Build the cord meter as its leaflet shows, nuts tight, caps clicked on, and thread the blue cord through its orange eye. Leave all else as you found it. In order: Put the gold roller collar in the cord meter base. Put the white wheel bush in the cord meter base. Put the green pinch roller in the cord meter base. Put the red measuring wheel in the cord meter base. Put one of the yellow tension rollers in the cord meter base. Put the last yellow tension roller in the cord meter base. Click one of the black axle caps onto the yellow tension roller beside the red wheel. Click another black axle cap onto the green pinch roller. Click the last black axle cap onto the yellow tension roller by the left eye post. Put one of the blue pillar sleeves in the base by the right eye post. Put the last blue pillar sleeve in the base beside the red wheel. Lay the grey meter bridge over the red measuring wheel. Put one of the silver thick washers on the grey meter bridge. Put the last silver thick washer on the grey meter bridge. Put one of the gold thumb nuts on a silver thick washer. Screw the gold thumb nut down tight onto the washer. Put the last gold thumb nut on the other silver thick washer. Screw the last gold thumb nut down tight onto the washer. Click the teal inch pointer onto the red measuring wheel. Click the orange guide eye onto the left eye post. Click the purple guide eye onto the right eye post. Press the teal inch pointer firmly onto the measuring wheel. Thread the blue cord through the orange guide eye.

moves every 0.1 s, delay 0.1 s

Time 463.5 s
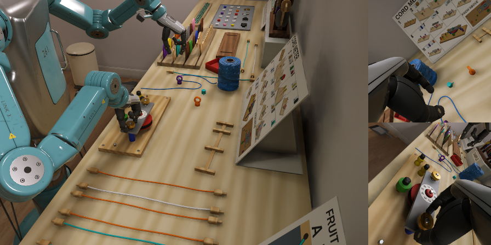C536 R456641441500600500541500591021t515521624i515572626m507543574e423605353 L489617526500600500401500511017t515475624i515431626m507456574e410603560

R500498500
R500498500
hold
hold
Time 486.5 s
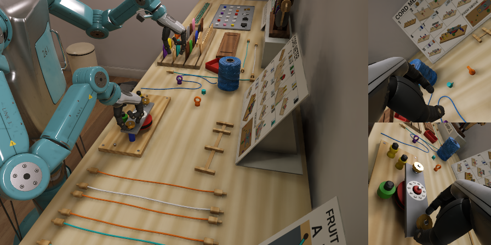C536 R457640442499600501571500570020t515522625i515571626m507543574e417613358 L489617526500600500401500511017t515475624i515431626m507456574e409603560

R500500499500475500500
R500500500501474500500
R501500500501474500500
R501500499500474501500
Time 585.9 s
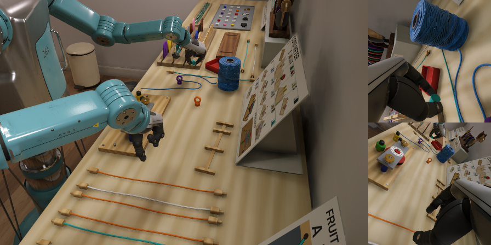C536 R478622391500600500546500589025t515519624i515575625m507543574e411568327 L508639550489589545403500475006t515469624i516440625m507456568e420604544

L497495476492501498500e498503498
L495496476492501498500
L494497475491501498500
L494497475490501498500
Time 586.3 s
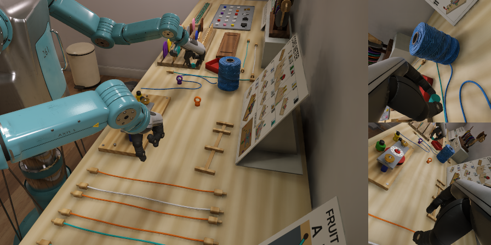C536 R478622391500600500546500589025t515519624i515575625m507543574e411568327 L507637539492594534403500477006t515469624i516440625m507456568e420606542

L494497476491501499500
L494498475491500499500
L494498475491500498500e497503498
L494498475491501498500e498501503
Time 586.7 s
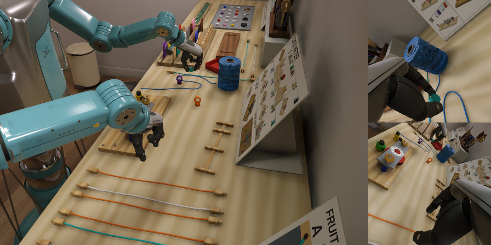C536 R478622391500600500546500589025t515519624i515575625m507543574e411568327 L504637527495598521403500478006t515469624i516440625m507456568e418608539

L494498476491501498500e497502501
L494498475490501499500e496504497
L494498475490501499500e497503498
L495498476491501498500e498501502
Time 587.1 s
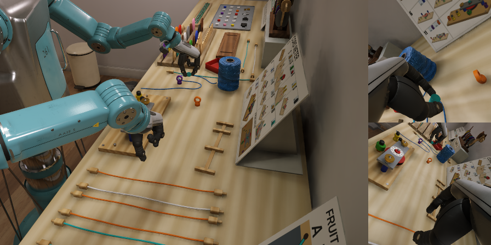C536 R478622391500600500546500589025t515519624i515575625m507543574e411568327 L502636516498600508402500479006t515469624i516440625m507456568e417609539

L495498477491501498500e497503500
L495498477490501498500e496505496
L496500477490500498500e497504498
L498501478490500498500e498501501
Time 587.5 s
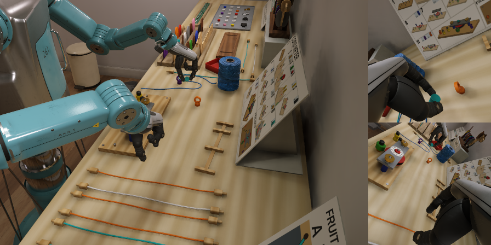C536 R478622391500600500546500589025t515519624i515575625m507543574e411568327 L500635505501600494402500480006t515469624i516440625m507456568e416611538

L499503479489500498500e497502499
L500504479489500498500e495505496
L500504479489500498500e496504498
L500504480489500498500e497502501
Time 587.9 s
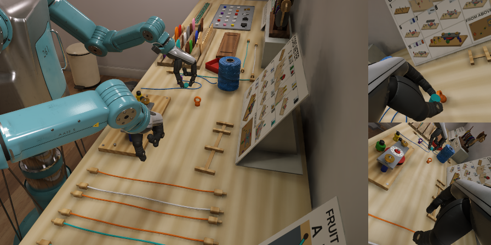C536 R478622391500600500546500589025t515519624i515575625m507543574e411568327 L500636495504598479402500480006t515469624i516440625m507456568e415612538

L500505480489500498500e496503500
L500505480489500498500e497503500
L500504479489500498500e498501501
L501504480489500498500e496503499
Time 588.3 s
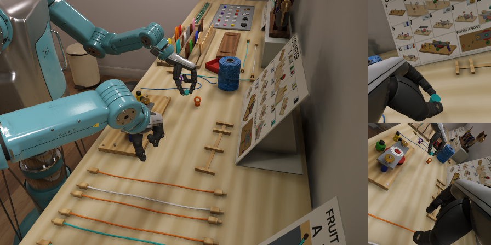C536 R478622391500600500546500589025t515519624i515575625m507543574e411568327 L500638486507593463402500480006t515469624i516440625m507456568e413613537

L500505480488501498500
L500505480488500498500
L500505480489500498500
L500505479489500498500
